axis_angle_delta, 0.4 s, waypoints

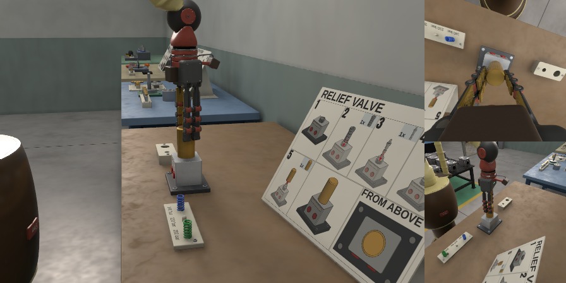R 552 150 996, 0 1 -100, -46 89 1, 44. Camera 554 -854 1250, 6 96 -27, 100 -6 0

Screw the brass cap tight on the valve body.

position: 0.0 0.0 0.2; rotation: 0.01 -0.02 1.00 34.7; gripper: 5.9
